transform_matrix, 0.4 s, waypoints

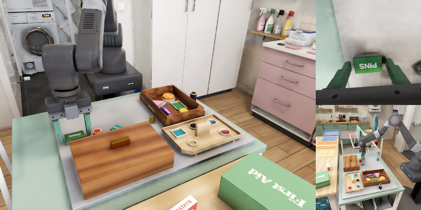R 606 -269 35, 0 0 -100, -4 100 0, 68. Base. Camera 1202 -292 435, -79 39 -48, 43 90 2
matrix: -0.999 -0.041 0.001 0.606 -0.041 0.999 0.001 -0.269 -0.001 0.001 -1.000 0.035; gripper: 0.068
base: 0.000 0.000 0.000

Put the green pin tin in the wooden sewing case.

matrix: -0.999 -0.041 0.001 0.606 -0.041 0.999 0.000 -0.268 -0.001 0.000 -1.000 0.034; gripper: 0.046
